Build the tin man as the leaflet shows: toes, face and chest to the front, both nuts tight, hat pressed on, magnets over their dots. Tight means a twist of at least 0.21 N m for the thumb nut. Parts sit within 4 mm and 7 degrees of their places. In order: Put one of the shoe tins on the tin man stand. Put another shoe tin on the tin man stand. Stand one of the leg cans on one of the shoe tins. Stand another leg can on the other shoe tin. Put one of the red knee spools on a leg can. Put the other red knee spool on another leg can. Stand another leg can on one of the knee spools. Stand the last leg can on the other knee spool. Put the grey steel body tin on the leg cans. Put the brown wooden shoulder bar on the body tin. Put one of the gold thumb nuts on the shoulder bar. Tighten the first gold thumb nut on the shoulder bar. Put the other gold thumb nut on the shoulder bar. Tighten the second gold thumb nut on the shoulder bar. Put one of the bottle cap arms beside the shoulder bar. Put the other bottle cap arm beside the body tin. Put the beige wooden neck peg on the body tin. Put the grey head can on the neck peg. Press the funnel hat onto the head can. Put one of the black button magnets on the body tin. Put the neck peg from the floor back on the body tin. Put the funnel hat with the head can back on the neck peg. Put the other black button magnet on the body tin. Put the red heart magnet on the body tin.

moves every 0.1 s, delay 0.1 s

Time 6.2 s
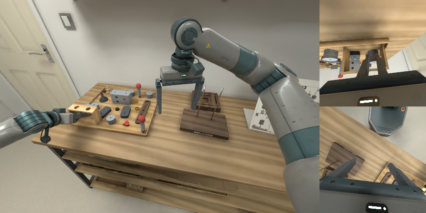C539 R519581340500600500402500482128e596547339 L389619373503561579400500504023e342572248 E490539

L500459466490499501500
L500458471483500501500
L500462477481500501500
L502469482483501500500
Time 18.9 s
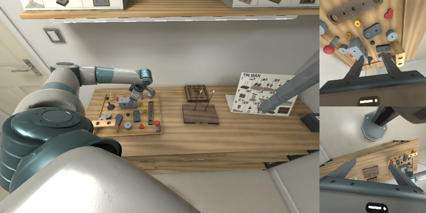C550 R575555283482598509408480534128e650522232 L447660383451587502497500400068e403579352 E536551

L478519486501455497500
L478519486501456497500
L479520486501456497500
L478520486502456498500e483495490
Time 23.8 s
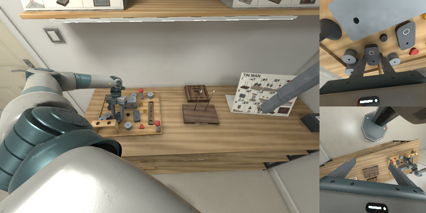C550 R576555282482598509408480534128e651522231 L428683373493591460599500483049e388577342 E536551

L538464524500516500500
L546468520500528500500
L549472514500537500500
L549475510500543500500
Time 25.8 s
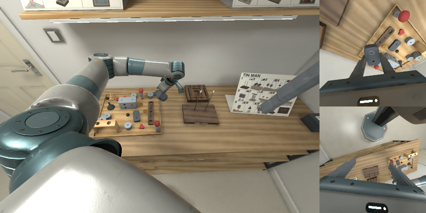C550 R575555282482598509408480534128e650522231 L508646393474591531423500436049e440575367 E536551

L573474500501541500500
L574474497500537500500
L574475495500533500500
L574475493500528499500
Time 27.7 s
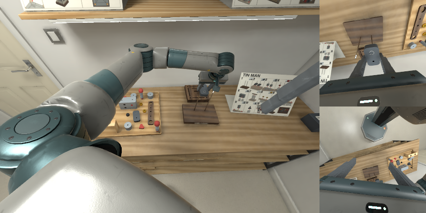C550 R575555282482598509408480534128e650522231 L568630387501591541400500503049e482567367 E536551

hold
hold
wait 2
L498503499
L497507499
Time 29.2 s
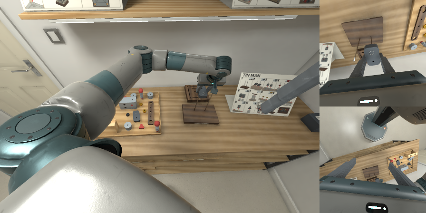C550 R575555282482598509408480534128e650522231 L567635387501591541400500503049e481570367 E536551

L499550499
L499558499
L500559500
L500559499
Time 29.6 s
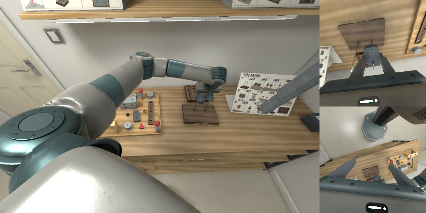C550 R575555282482598509408480534128e650522231 L567651387501591541400500502049e482578364 E536551

L499559499
L499559499
L498557500
L498551499
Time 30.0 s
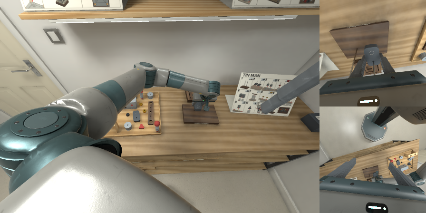C550 R575555282482598509408480534128e650522231 L567670387500591541400499502049e484588360 E536551

L498541500
L499529499
L499519499
L499510499
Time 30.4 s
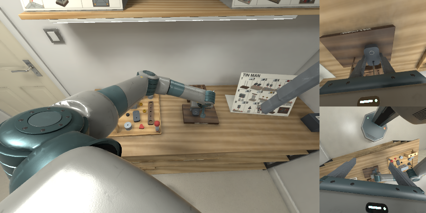C550 R575555282482598509408480534128e650522231 L567684387501591541400500503049e485594357 E536551

hold
hold
hold
L499499499500500500514
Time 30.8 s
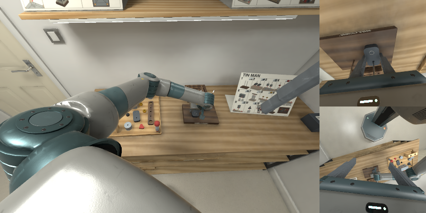C550 R575555282482598509408480534128e650522231 L567686387501591541400500503049e486594357 E536551

L499499499500500500511
hold
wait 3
L498489495e497500501
L495479491
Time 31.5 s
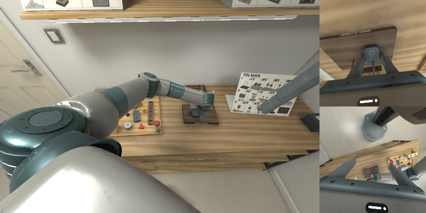C550 R575555282482598509408480534128e650522231 L567686387501591541400500503060e485594357 E536551

L487470488500498500500
L478467488500493500508
L463474490500481500500
L450482495500470500500
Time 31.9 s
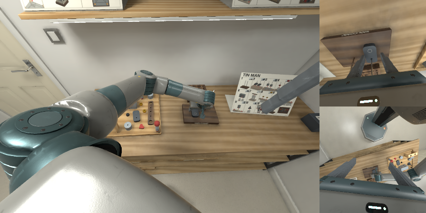C550 R575555282482598509408480534128e650522231 L563677384500591541400500499068e479591360 E536551

L440492499500461500500
L435497501500457500500
L435500501500455501500
L438500500500455501500
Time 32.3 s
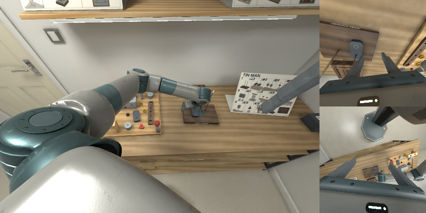C550 R575555282482598509408480534128e650522231 L544674384484591537409501459068e471593361 E536551

L442500499500455501500
L445501498500455501500
L448501497500455500500
L450501496500455500500
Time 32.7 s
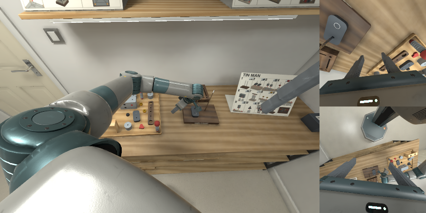C550 R575555282482598509408480534128e650522231 L526674384468591525440500420068e463596361 E536551

L453501496500455500500
L455501496500455501500e478499501
L457501496500455501500e477497502
L458501495500455501500e475490504
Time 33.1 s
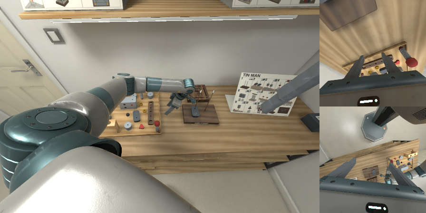C550 R575555282482598509408480534128e650522231 L511675383460591506486500401068e455596361 E536551

L460502494500455500500e472493502
L461502494500455500500
L462503494500455500500
L463503494500456500500
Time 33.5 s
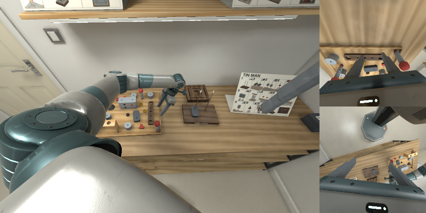C550 R575555282482598509408480534128e650522231 L498676381462591486536500407068e444595361 E536551

L464503495500456500500
L464503495500455500500
L464503495500455500500
L464503495500455500500
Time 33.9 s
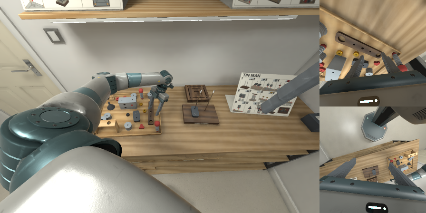C551 R575555282482598509408480534128e650522231 L486678380473591469576500435068e430595358 E536551

L464504495500455500500
L462505496500456499500
L457507496500457499500
L453508497500460500500
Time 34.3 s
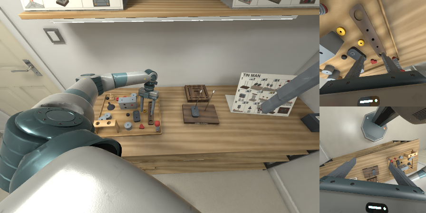C551 R575555282482598509408480534128e650522231 L474680378492591460598500480068e414593352 E536551

L456508497500467500500
L464508499500476500500
L475506499500486500500
L483505500
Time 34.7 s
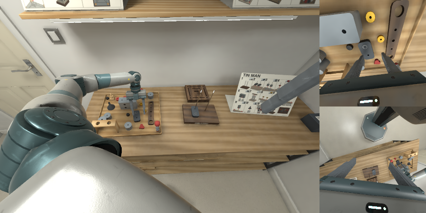C550 R575555282482598509408480534128e651522231 L461683378506591460599500516068e401589347 E536551

L491503499
hold
L498499499
hold
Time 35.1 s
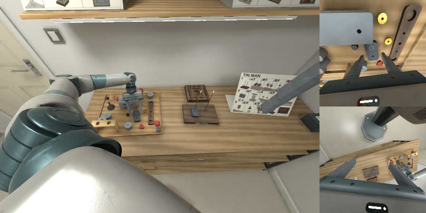C550 R576555282482598509408480534128e650522231 L458684378508591460598500519068e400589346 E536551

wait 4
L501499498
hold
hold
L502505498
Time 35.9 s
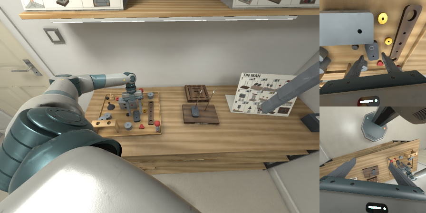C550 R575555282482598509408480534128e651522231 L458684378508591460598500519068e400589346 E536551

L503511498500499500500
L502516498
L501517498
L500514498
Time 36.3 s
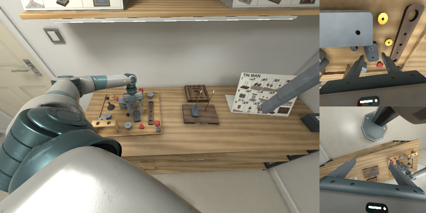C550 R575555282482598509408480534128e650522231 L458687378508591460598500520068e402591346 E536551

L500510498
L500505499
hold
hold
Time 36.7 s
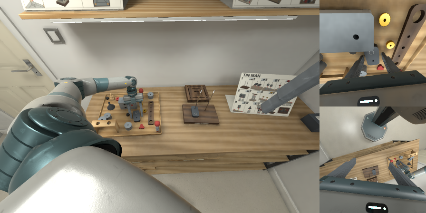C550 R575555282482598509408480534128e651522231 L458691377508591460598500520068e403593346 E536551

hold
L500499499500500500472
hold
hold
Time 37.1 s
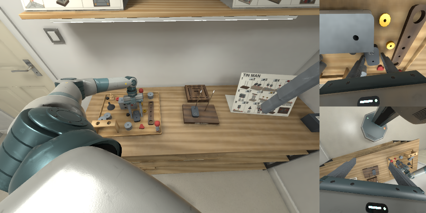C550 R575555282482598509408480534128e651522231 L458691378508591460598500520049e403593346 E536551

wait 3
L504489502501502500500
L509478507501506500500
L521467513501517500500
L533462516500529500500
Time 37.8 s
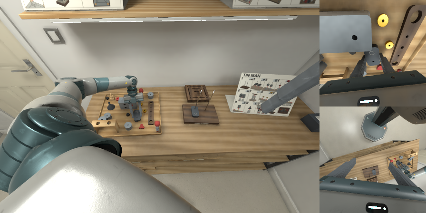C550 R575555282482598509408480534128e651522231 L460688379507591460599500516049e404592348 E536551

L542461518500539500500
L545463519500544501500
L544465518500546501500
L543466517500546501500
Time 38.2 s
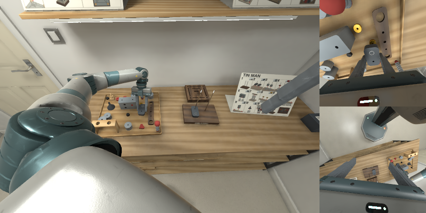C551 R576555282482598509408480534128e650522231 L472676385490591460597500475049e421592356 E536551

L541467517500546501500
L540468517500546500500e556484521
L540469518500546500500e553477520
L541469518501546500500e549472519
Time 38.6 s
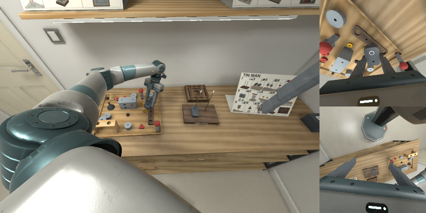C551 R575555282482598509408480534128e650522231 L486666391472591470572500430049e438587363 E536551

L541470517501546500500e547469517
L541471516501546500500e542475512
L542471514500546500500e540478509
L543471512500546500500
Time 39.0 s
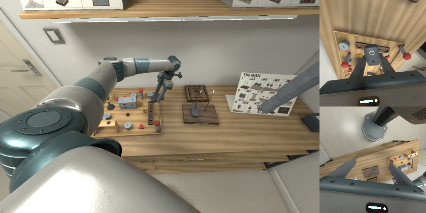C551 R575555282482598509408480534128e650522231 L499657397461591489528500404049e451578367 E536551

L545471510500546500500
L546471509501546500500
L548472507500546500500
L550472506500546500500
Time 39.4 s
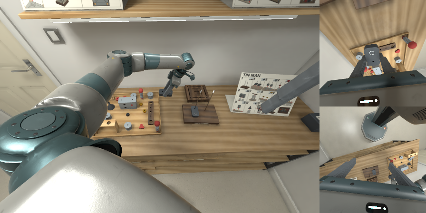C551 R575555282482598509408480534128e650522231 L513648401460591510477500403049e460572369 E536551

L552471502500547500500
L555471499500547500500
L559469493501546500500
L563468488500545500500
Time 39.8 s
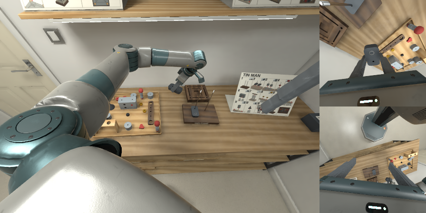C551 R575555282482598509408480534128e650522231 L531639402470591528431500427049e467566370 E536551

L567468482500543500500
L568469478500541500500
L568471474500537499500
L566473471500532499500
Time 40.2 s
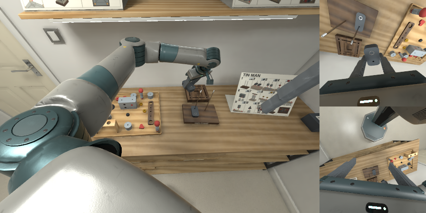C550 R575555282482598509408480534128e650522231 L552630397486591539406500467049e477560369 E536551

L564475467500527499500
L561479466500522500500
L556490473500516500500
L549502482500510500500
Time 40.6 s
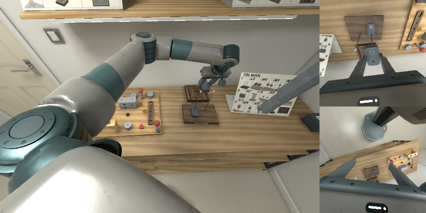C550 R575555282482598509408480534128e650522231 L573622387499591541400500497049e490555366 E536551

L538514494
L527520502
L516519506501501499500
L509514506
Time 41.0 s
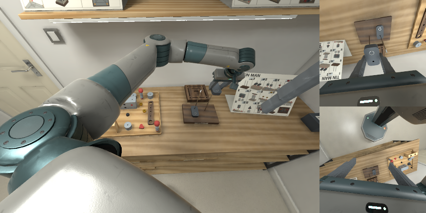C550 R575555282482598509408480534128e649522231 L585626385501591541400499503049e499558362 E536551

L504507503
L501503501
hold
hold
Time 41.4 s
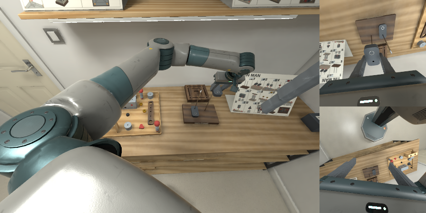C550 R575555282482598509408480534128e650522231 L587629386502591541400500503049e501559362 E536551

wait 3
L498499500
L497499500
hold
hold
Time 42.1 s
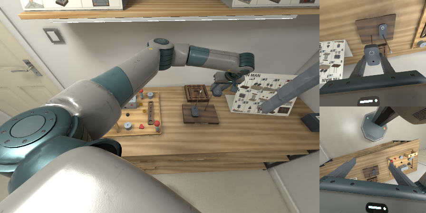C550 R575555282482598509408480534128e650522231 L587630386502591541400500503049e500559362 E536551

hold
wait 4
L499503499
L499507500
L499509500
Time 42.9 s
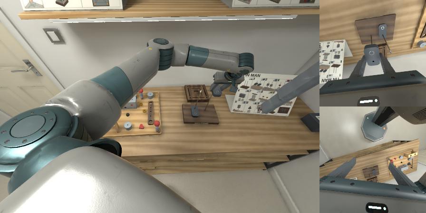C550 R575555282482598509408480534128e650522231 L587631386501591541400500503049e500560362 E536551

L499509500
hold
hold
hold
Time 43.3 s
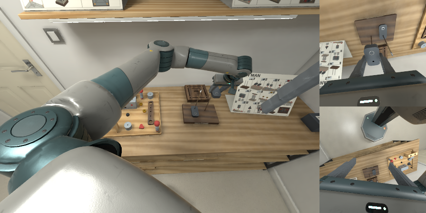C550 R575555282482598509408480534128e650522231 L587633387502591541400500503049e501561361 E536551

L498499499
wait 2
L499510499
L499523500
L499539499
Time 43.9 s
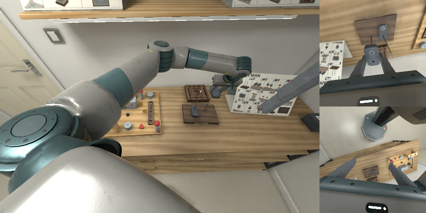C550 R575555282482598509408480534128e650522231 L587636387501591541400500503049e501563361 E536551

L499549500
L499556499
L499558499
L499558498
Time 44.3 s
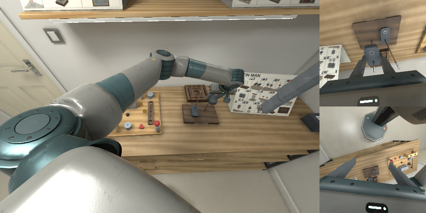C550 R575555282482598509408480534128e650522231 L587653387501591541400500503049e502572358 E536551

L499558498
L499558498
L499557498
L499550499
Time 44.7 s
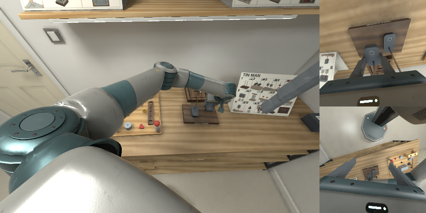C550 R575555282482598509408480534128e650522231 L587672387501591541400500503049e505582354 E536551

L499542499
L499529500
L499519500
L499510499
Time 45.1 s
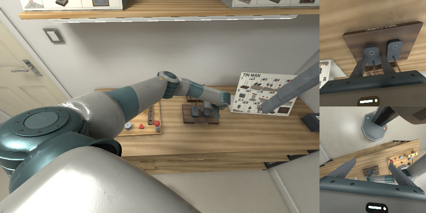C550 R575555282482598509408480534128e649522231 L587684386501591541400500503049e507589349 E536551

hold
L498501500
hold
hold
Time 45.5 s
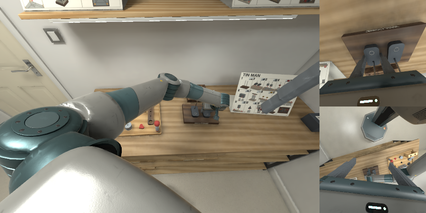C550 R575555282482598509408480534128e650522231 L587685387502591541400500503049e508590349 E536551

hold
L499499499500500500514
L499499499500500500511
hold
hold
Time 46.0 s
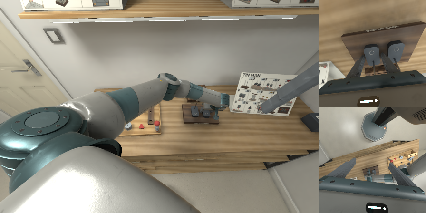C550 R575555282482598509408480534128e650522231 L587685387501591541400500503060e508590349 E536551

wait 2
L498492490
L497485481e494498504
L494477471
L489474467500500500508
